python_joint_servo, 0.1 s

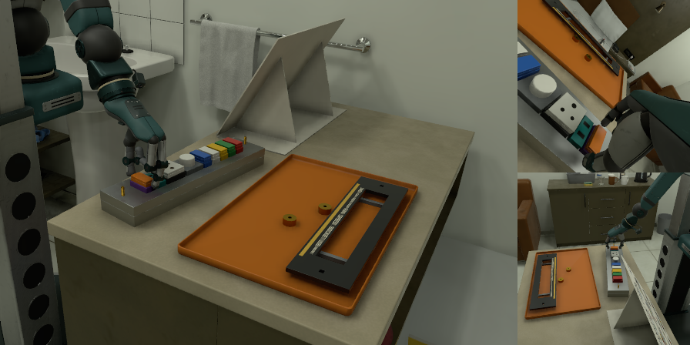R joints 110 18 130 -5 -10, -90 -450 64, -10 2 -99, -20 -98 0, 32, tips 15 14 124, 15 79 125, 6 44 72. Torso joints 559. Base. Camera -750 -990 475, 82 39 -43, 45 -89 6
arm.servo_j([1.911, 0.315, 2.266, -0.093, -0.174])
arm.gripper.move(0.032)
arm.move_thumb(0.015, 0.014, 0.124)
arm.move_index(0.015, 0.079, 0.125)
arm.move_middle(0.006, 0.044, 0.072)
torso.move(0.559)
base.move(0.000, 0.000, 0.000)

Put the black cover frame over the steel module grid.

arm.servo_j([1.910, 0.277, 2.256, -0.046, -0.173])
arm.gripper.move(0.033)
arm.move_thumb(0.015, 0.013, 0.124)
arm.move_index(0.015, 0.080, 0.125)
arm.move_middle(0.006, 0.044, 0.073)
